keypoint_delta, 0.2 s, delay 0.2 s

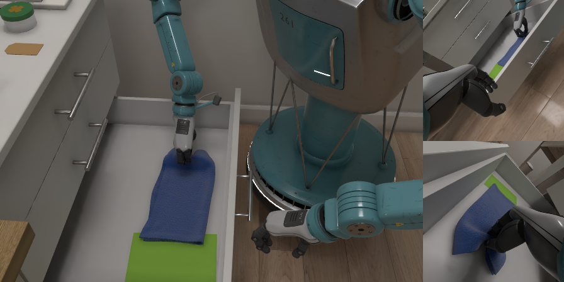R -75 895 823, 2 100 7, -19 8 -98, 3, tips 14 32 125, 20 49 125, 5 50 125. L 133 732 435, 0 100 0, 94 0 -34, 41, tips 15 -19 124, 21 -74 125, 4 -75 125. Camera 1227, 0 71 71, 100 1 0

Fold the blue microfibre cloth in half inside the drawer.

R494451449500498504502499513t504532488i499481492m500491496 L500500500504500498496500501t500500500i500500500m500500500
